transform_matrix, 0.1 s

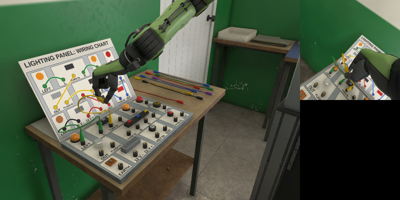R 350 -513 1003, 9 -15 -98, 41 -89 18, 0, tips 19 36 125, 16 58 125, 7 45 63, -10 43 56. Camera 708 27 1332, -64 -61 -47, -70 72 1
matrix: 0.906 0.414 0.091 0.350 0.424 -0.893 -0.154 -0.513 0.017 0.178 -0.984 1.003; gripper: 0.000; thumb: 0.019 0.036 0.125; index: 0.016 0.058 0.125; middle: 0.007 0.045 0.063; ring: -0.010 0.043 0.056

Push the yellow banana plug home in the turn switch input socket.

matrix: 0.851 0.478 0.218 0.377 0.502 -0.862 -0.068 -0.508 0.155 0.167 -0.974 0.996; thumb: 0.020 0.060 0.115; index: 0.021 0.035 0.115
